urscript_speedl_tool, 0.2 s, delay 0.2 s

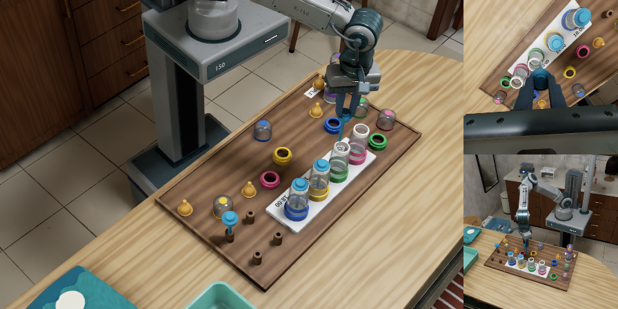R 274 970 981, 0 100 0, -99 0 -11, 21. Base. Camera 1260, 1 76 65, 100 -1 0

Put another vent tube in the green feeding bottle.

speedl(in_tool([-0.007, -0.007, 0.219, 0.00, 0.00, 0.00]), a=5)
rq_move(227)
set_base([0.000, 0.000, 0.00])
